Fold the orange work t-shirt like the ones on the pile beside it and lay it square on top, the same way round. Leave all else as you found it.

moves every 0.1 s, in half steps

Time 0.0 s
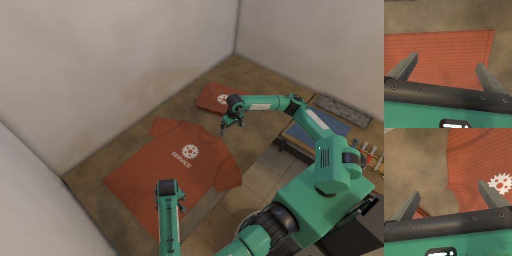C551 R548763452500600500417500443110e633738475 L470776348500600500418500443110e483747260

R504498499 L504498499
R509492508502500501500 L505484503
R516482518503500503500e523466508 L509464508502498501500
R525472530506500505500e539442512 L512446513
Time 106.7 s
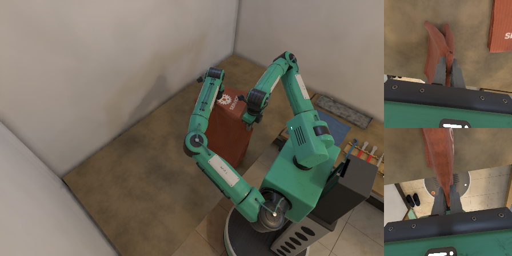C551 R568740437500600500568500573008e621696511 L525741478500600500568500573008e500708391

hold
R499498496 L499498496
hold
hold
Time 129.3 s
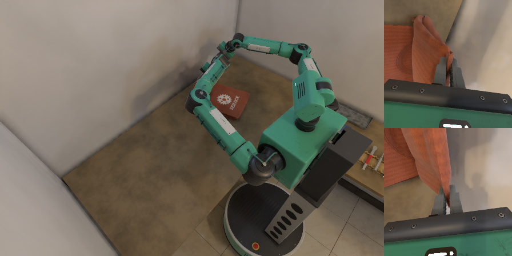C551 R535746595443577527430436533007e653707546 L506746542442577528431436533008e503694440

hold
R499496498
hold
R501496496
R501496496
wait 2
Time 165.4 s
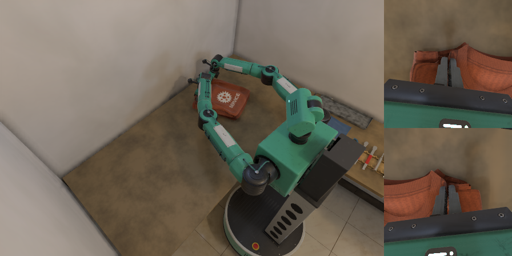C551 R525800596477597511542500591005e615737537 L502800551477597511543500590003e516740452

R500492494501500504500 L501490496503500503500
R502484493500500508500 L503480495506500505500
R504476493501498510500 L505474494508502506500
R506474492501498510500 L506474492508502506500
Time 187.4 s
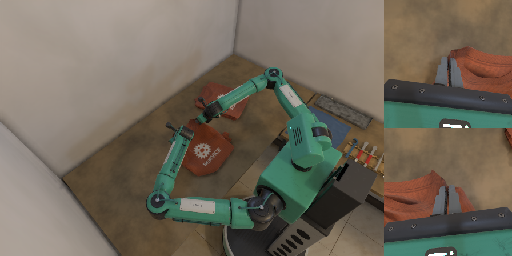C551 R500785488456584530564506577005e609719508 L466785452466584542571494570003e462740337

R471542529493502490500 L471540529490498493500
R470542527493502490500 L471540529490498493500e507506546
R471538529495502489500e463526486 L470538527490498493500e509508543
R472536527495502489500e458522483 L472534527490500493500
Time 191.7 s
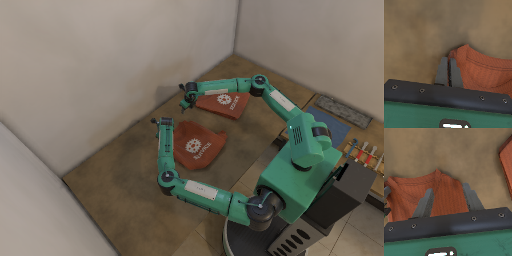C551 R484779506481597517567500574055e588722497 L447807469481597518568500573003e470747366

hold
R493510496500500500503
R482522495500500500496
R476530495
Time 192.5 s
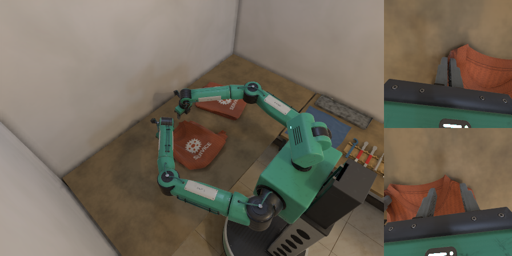C551 R475791504481597518567499574045e579729491 L447807469481597518568500573003e470747366

R486548496500500500497
R493550498
R499548498
R502544499501500502500
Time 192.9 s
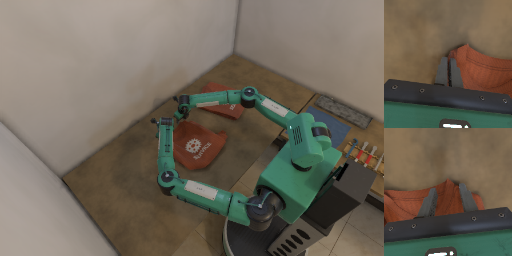C551 R473802504482597518567499574042e576736489 L447807469481597518568500573003e470747366

R502540499
R504536499
R504530499500500500503
R504518499
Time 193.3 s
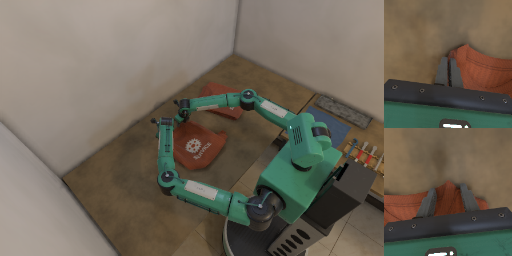C551 R473810504481597517567500574045e576740488 L447807469481597518568500573003e470747366

R502504499500500500495
hold
hold
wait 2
R504500499
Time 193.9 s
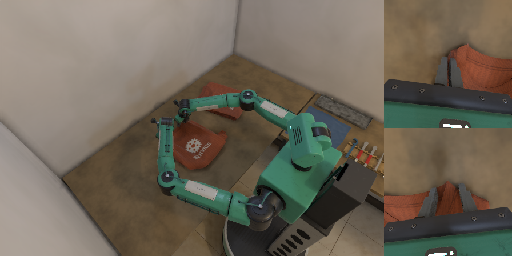C551 R473810504482597518567499574040e575741488 L447807469481597518568500573003e470747366

R506502498
hold
hold
R502502501500500500494
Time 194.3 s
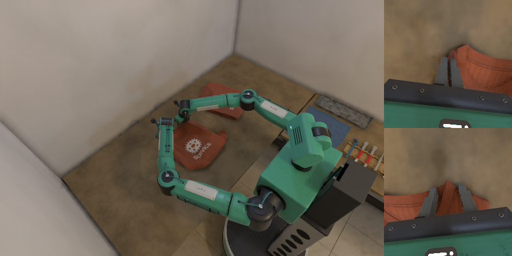C551 R473810504481597518567499574040e576741488 L447807469481597518568500573003e470747366

hold
R504502499
hold
hold
R502502499501500502496
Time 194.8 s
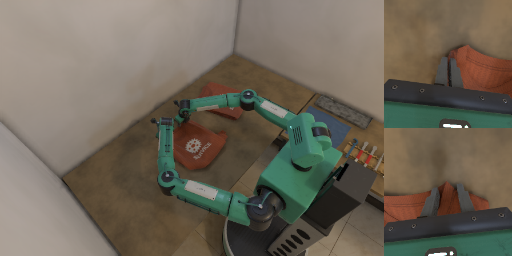C551 R473810504481597518567499574034e576741488 L447807469481597518568500573003e470747366

hold
R504502501
hold
R504502501498500501496
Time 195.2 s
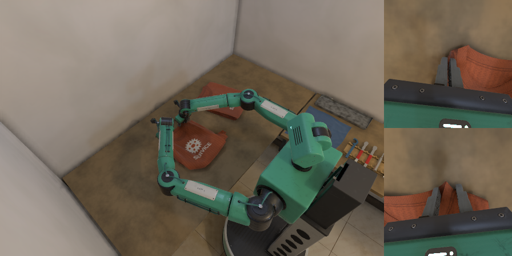C551 R473810504481596518567499574030e576741489 L447807469481597518568500573003e470747366

hold
hold
hold
R502502501500500500495
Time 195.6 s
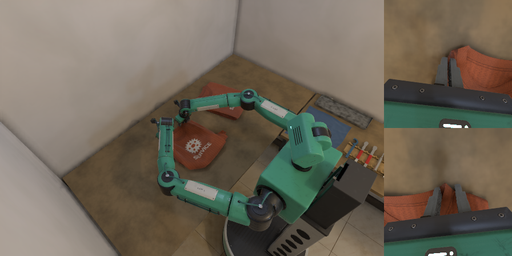C551 R473810504481596518567500574022e576741489 L447807469481597518568500573003e470747366

hold
hold
hold
R504502501500500500495
hold
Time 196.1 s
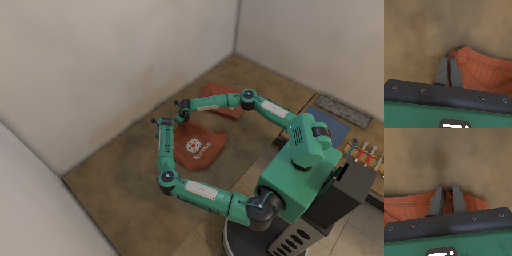C551 R474810504481597518567500574017e576741489 L447807469481597518568500573003e470747366

hold
hold
R504502501500500500496
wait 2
R504502501
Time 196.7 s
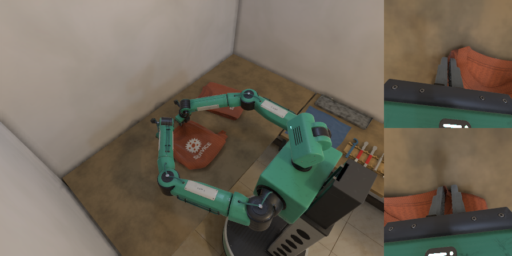C551 R474810504481597518567499574013e576741489 L447807469481597518568500573003e470747366

R504502501500502500496
hold
R504502501
hold
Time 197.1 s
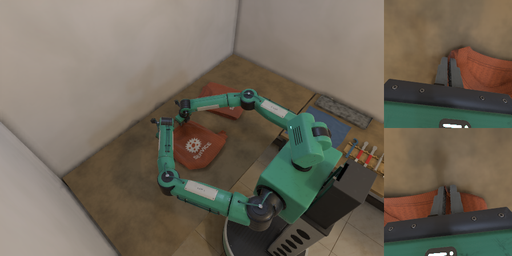C551 R474810505481596518568499574010e577741489 L447807469481597518568500573003e470747366

R504502501500500500497
hold
hold
hold
hold
R505502503
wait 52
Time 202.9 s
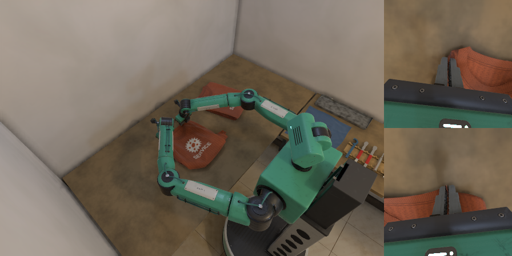C551 R474810505481597518568500574005e577741489 L447807469481597518568500573003e470747366

R508490498501500504500 L505490496503500503500
R509478495502498506500 L508484493507502504500
R511466495502498508500 L512478490510502505500
R512462490503500510500 L513476488510502505500
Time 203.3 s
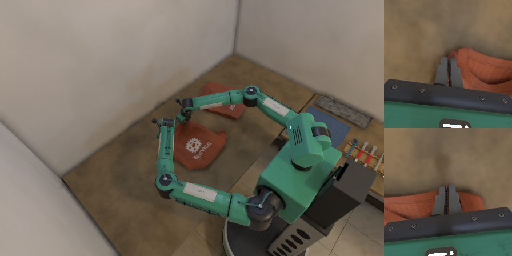C551 R475806504476595519567502574005e580738493 L449804467478595523569498573003e468746362

R513460488505500511500e526472519 L513474488512502505500
R515460487505498511500e524470518 L515472487512502505500
R516458483505498511500 L516468485512502507500
R518458482506498513500 L518466482512502507500e489490464
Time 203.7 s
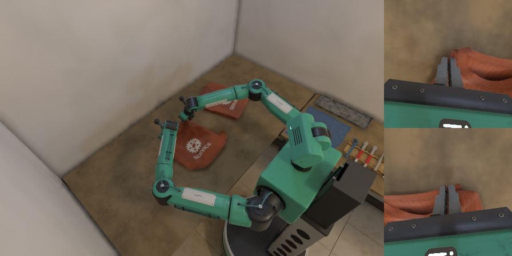C551 R478797500468592523566505575005e587731498 L452798464474591532570495571003e465745354

R521458479506498513500 L521464479513502509500e490486465
R524456476506498513500 L522462477513502509500e490490459
R526456476506496515500 L524460476515504508500e491490461
R526454474508496514500 L524456474515504508500e491490457
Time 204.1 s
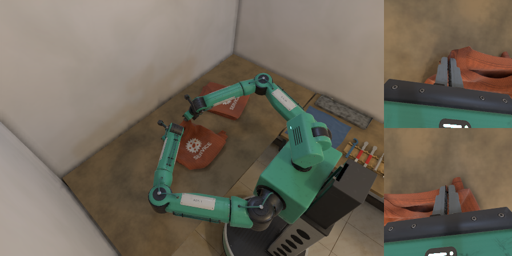C551 R483788496457587526563508577005e595724502 L457790460469585542572492569003e463742345

R529456471508498514500 L526456474515502510500
R530452468509498516500 L526454474515502510500
R533456470508498514500 L527458471513502509500
R533454470506498515500 L527456471510502507500
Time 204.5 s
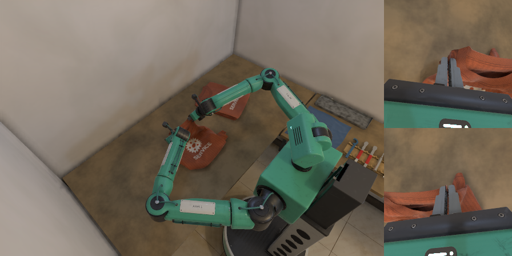C551 R489778489448579531561510578005e603718505 L462780454464578552574490567003e462740335

R532454468505498511500 L526458469508502506500
R532452468504498507500 L528456469506502505500
R534454465504498507500 L530456468506502505500
R534456467506498507500 L530456466506500505500
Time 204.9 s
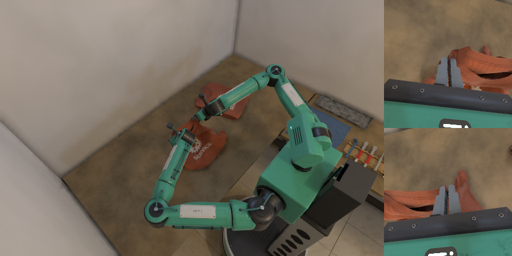C551 R496768482442574533559511580005e609713507 L468771447462573556575489565003e461737328

R534456465506498505500e516472497 L532456468506500505500
R534454465504500505500e516470497 L530456468506502505500
R534456465504500507500e516474497 L530458468506502505500
R534456465504498507500 L528456469506500505500
